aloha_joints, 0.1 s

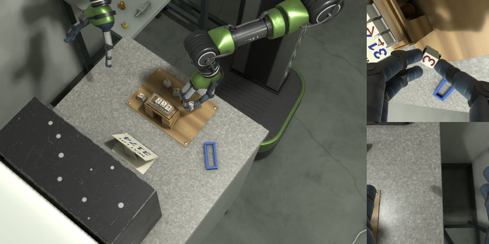R joints 34 -2 100 50 -89 47, 532 -373 170, 63 -8 -78, -5 -100 6, 126, tips 0 -75 146, 12 74 147, -12 74 147. L joints -35 11 82 -9 -106 -2, 499 -33 103, 44 -16 -89, -67 59 -44, 13, tips 0 17 145, 12 -14 147, -12 -13 146. Torso joints 843. Camera 1011 249 1324, -34 -21 -92, -52 86 0
[-0.615, 0.185, 1.434, -0.164, -1.852, -0.039, 0.10, 0.000, 0.017, 0.145, 0.012, -0.014, 0.147, -0.012, -0.013, 0.146, 0.588, -0.036, 1.744, 0.876, -1.553, 0.818, 1.00, 0.000, -0.075, 0.146, 0.012, 0.074, 0.147, -0.012, 0.074, 0.147, 0.843]

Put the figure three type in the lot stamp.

[-0.639, 0.205, 1.468, -0.280, -1.908, -0.256, 0.09, 0.000, 0.016, 0.144, 0.012, -0.013, 0.146, -0.012, -0.013, 0.146, 0.589, -0.037, 1.745, 0.876, -1.553, 0.818, 1.00, 0.000, -0.075, 0.146, 0.012, 0.074, 0.147, -0.012, 0.074, 0.147, 0.843]
